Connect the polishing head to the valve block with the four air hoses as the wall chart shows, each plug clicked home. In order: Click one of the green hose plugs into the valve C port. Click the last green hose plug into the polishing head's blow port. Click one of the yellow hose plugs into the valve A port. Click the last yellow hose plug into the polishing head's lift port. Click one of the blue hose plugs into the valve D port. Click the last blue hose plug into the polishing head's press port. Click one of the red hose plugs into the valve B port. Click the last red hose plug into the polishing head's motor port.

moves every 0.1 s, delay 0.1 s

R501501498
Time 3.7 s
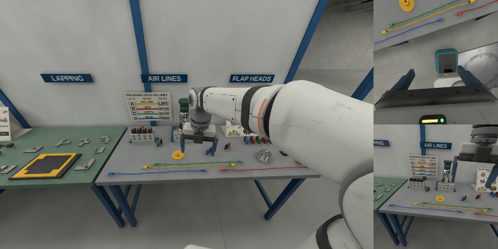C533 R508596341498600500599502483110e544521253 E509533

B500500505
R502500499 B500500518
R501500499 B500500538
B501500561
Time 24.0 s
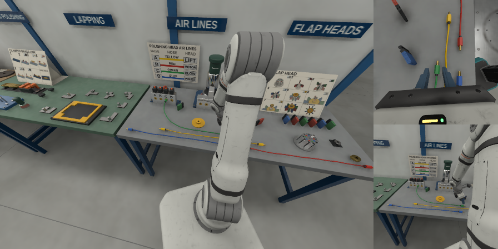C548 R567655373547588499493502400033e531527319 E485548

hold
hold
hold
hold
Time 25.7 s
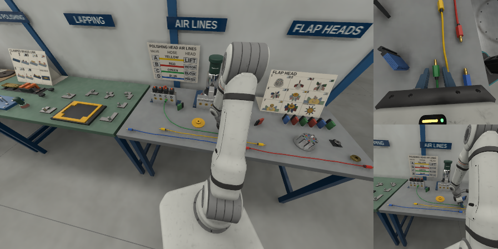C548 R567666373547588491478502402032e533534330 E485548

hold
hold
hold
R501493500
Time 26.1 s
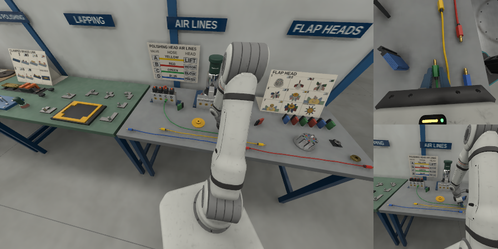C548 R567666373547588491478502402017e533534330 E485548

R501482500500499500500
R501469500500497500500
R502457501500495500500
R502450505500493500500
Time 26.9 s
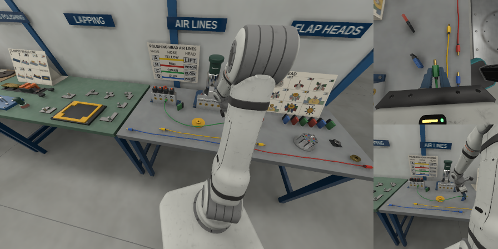C548 R568638378548588500495503400017e530523311 E485548

R492491543500481500500
R492496542500481500500
R492498540500480500500
R493497537500480500500
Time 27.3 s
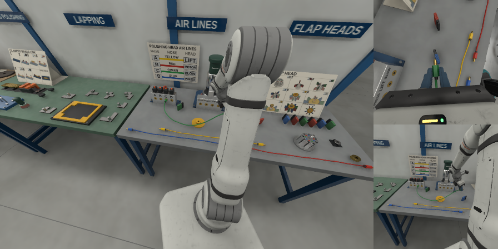C548 R565633395546588512522502403017e529524314 E485548

R493496535501481500500
R493496533501481500500
R494497530500480500500
R495499526500480500500
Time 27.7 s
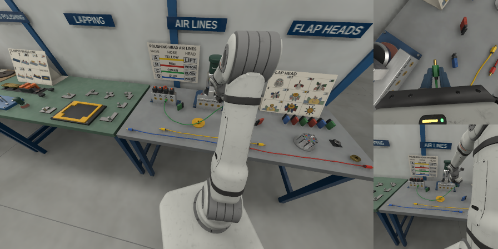C548 R561632410541588525549502413017e529527319 E485548

R495502523501481500500
R495507519501481501500
R495511515500481500500
R496513511500481500500
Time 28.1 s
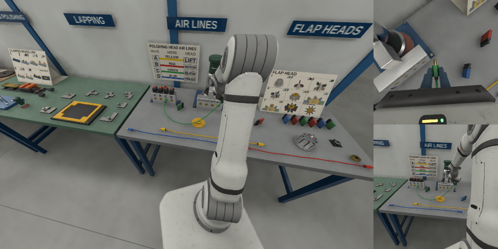C548 R559633420532588536572502431017e531529322 E485548

R495517507500481500500
R496521504500481500500
R497524503500480500500
R497525503500481500500
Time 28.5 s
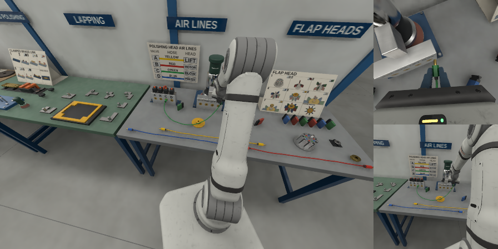C548 R557640424521588543588502453017e533531325 E485548

R497529503500483500500
R497528504500486500500
R498523503500491500500
R500515502
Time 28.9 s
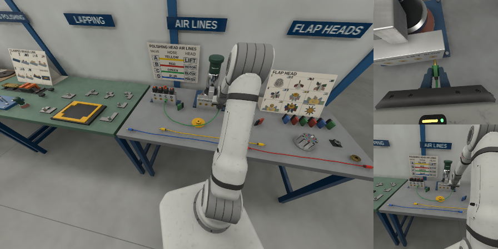C548 R555652425510588546597502477017e536535331 E485548

hold
R500501500
hold
hold
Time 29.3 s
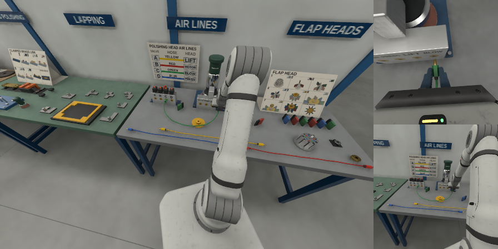C548 R555656426508588547598502480017e537537333 E485548

R500500501500499500500
R499499502
R499499504
R500499505
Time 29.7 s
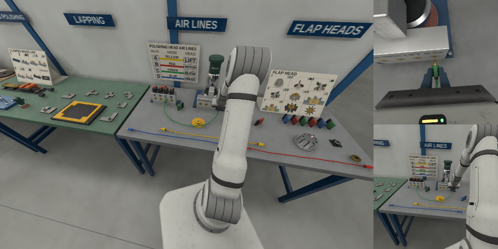C548 R555656426508588547598502481017e537537333 E485548

R501500505500500501500
R501500506
R501499506
R501500506
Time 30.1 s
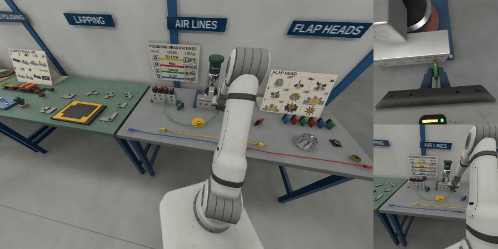C548 R555656429507588547598503480017e537538335 E485548

R501499507
R501499507
R501499508
R501499507
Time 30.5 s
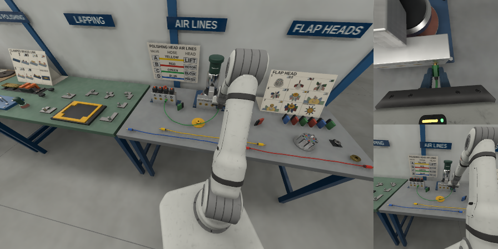C548 R556656431507588546598503480017e538540336 E485548

R501499509
R501499510
R501500511
R501499511
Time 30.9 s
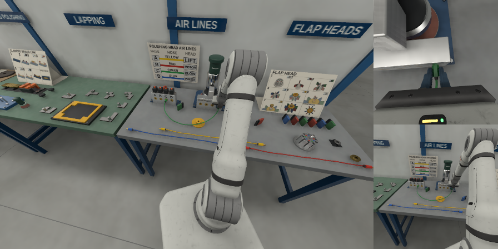C548 R556656432507589546598503480017e538541338 E485548

R502499513
R500500502
R500500502502500500500
hold
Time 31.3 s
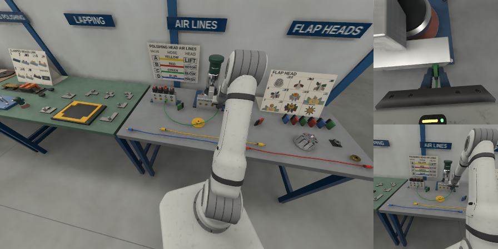C548 R556656432507589546598503480017e538541337 E485548

hold
R500500502
hold
R500499501502500499500
R499499500
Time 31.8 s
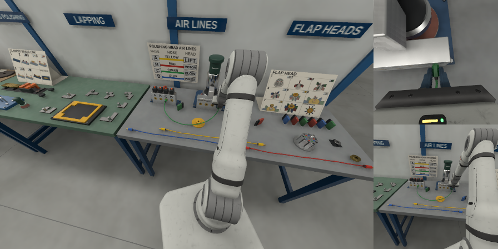C548 R556656432507589546598503480017e538540337 E485548

hold
R499499499
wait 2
R499499499500499500516
hold
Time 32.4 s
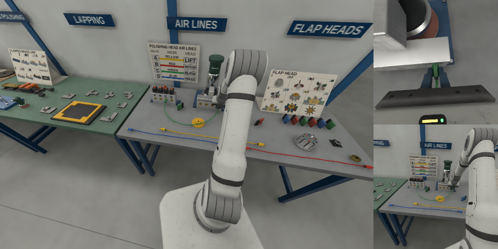C548 R556656432508588547598502480017e538540337 E485548

hold
hold
hold
hold
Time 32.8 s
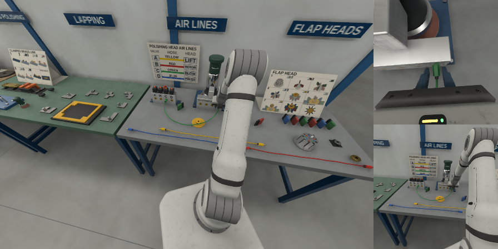C548 R556656432507588547598502481033e538540337 E485548

R500494498
R499483495
R495475488500497500500
R488473480500491500500
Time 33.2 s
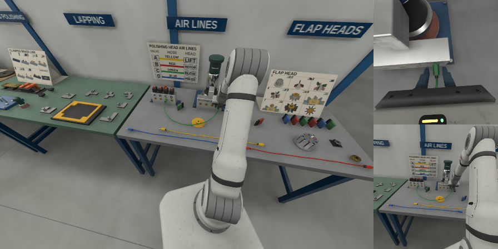C548 R556653431507588547598502481033e537538334 E485548

R478477476500485500500
R465487477500482501500
R455495480500481501500
R451499482500480500500
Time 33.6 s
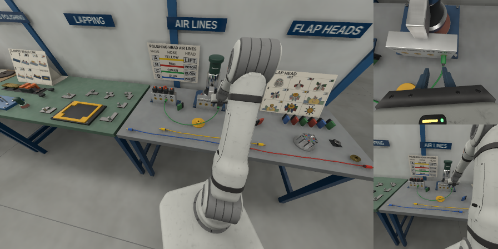C548 R547643422498588548600502500033e534530324 E485548

R451500482500480500500
R452500481500481500500
R452500481499481500500
R452499481499480500500
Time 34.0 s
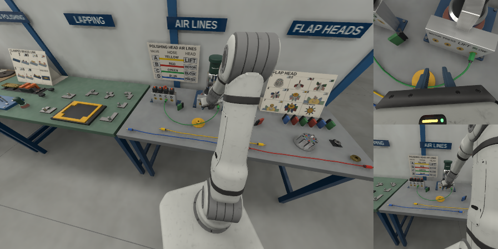C548 R526643414485588546596502528033e529527319 E485548

R453500482500480501500
R453500483500480501500
R453500482500481500500
R454499481500481500500
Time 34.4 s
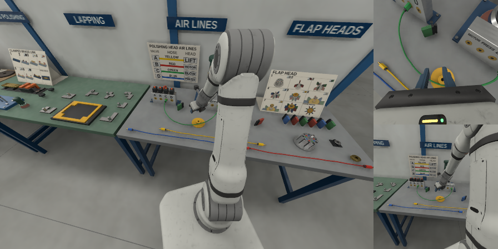C548 R506643406472588539584502554033e523525316 E485548

R454499480500480501500
R454500481500480501500
R453501481500481500500
R453501480500481500500
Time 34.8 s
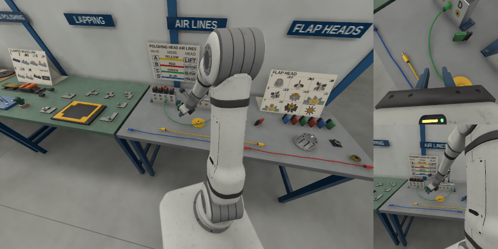C548 R486643397462588530565502576033e518525314 E485548

R454505480500481500500
R456511481500481501500
R461519483499481501500
R468525486500482500500
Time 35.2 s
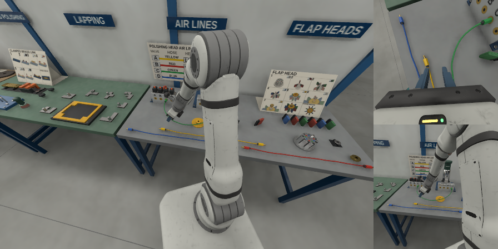C548 R467646389456588519542502591033e511526316 E485548

R478526489500486500500
R488521493500490501500
R495512497500494501500
R499505499
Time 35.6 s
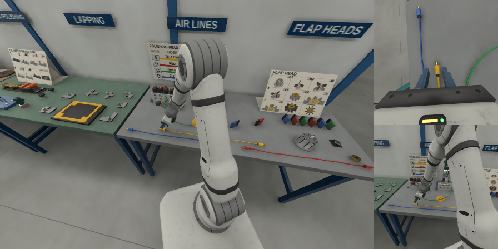C548 R457656384453588509521502598033e505531323 E485548

hold
hold
hold
hold
R500506502
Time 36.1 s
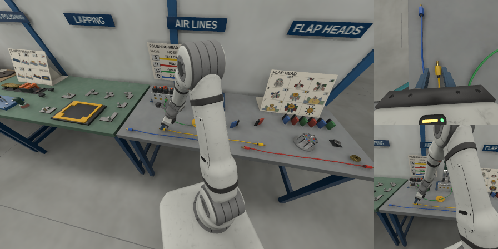C548 R456657384452588508519502598033e505532324 E485548

R500513504
R500517504
R500517503499500499500
R500513501
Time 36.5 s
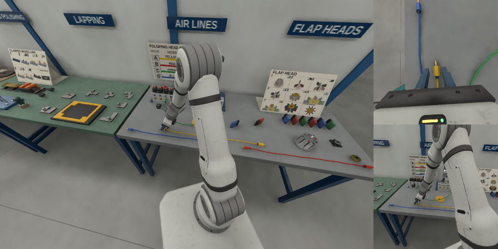C548 R456662385452588508520502598033e504535328 E485548

R500509500
R500504499
hold
R500500500
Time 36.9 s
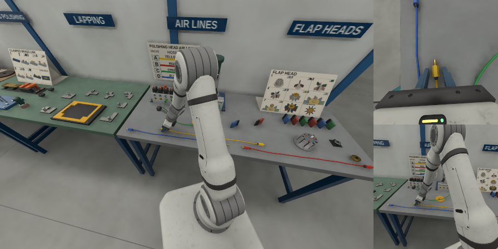C548 R456666385453588507520503598033e503537330 E485548

hold
R500500500500500500468
hold
hold
hold
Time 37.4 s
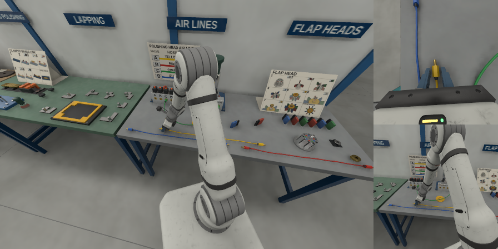C548 R456666385453588507520503598022e503537331 E485548

hold
hold
R500498500
R500489502500501500500
R498478505500504500500
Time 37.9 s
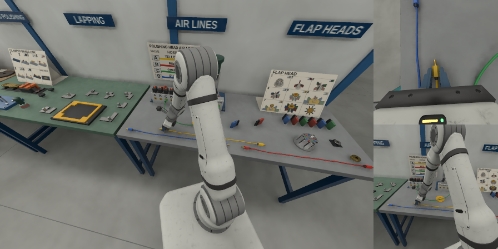C548 R456665385453588507520503598017e503537330 E485548

R494471514501510500500
R489470523501515500500
R485473533500518500500
R483477538500519500500
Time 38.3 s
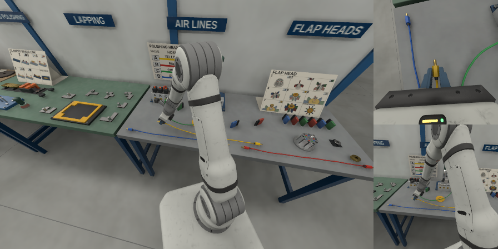C548 R453654393455588515536502593017e503533325 E485548

R482481541500519500500
R482484539500519501500
R484488535500519501500
R487492530501520500500
